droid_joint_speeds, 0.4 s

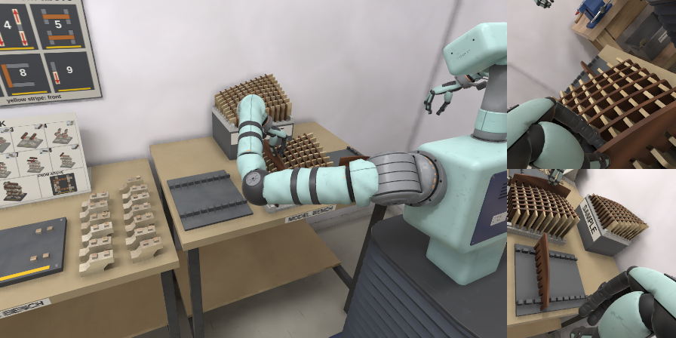R joints 27 97 10 124 134 -85 30, 393 -289 269, -1 0 -100, 77 64 0, 13, tips 13 26 105, 18 52 106, 3 52 106. L joints 51 56 -16 87 136 -113 -19, 515 267 136, 3 -4 -100, -5 100 -4, 2, tips 13 -32 104, 18 -46 105, 3 -47 105. Torso joints 229. Base. Camera -328 748 658, 77 -36 -52, -40 -92 4

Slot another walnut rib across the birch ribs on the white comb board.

[0.00, 0.00, 0.00, 0.00, 0.00, 0.00, 0.00, 0.83, 0.000, 0.000, 0.000, 0.000, 0.000, 0.000, 0.000, 0.000, 0.000, -0.02, -0.01, 0.00, 0.00, -0.03, 0.01, -0.02, 1.00, 0.000, 0.000, 0.000, 0.000, 0.000, 0.000, 0.000, 0.000, 0.000, 0.000, 0.000, 0.000, 0.000]
